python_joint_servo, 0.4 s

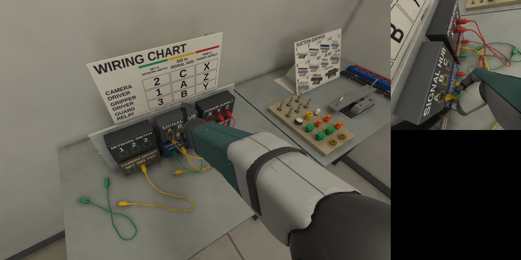R joints -77 25 101 22 115, 183 619 161, -38 74 -55, 71 -14 -69, 1, tips 16 35 124, 16 59 125, 7 45 63. Torso joints 598. Base. Head 53 49. Camera -12 236 698, 40 52 -75, 79 -61 0
arm.servo_j([-1.336, 0.430, 1.768, 0.390, 2.003])
arm.gripper.move(0.001)
arm.move_thumb(0.016, 0.035, 0.124)
arm.move_index(0.016, 0.059, 0.125)
arm.move_middle(0.007, 0.045, 0.063)
torso.move(0.598)
base.move(0.000, 0.000, 0.000)
head.move(0.918, 0.849)

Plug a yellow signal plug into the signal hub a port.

arm.servo_j([-1.336, 0.435, 1.758, 0.396, 2.003])
arm.gripper.move(0.000)
arm.move_thumb(0.022, 0.071, 0.105)
arm.move_index(0.023, 0.025, 0.105)
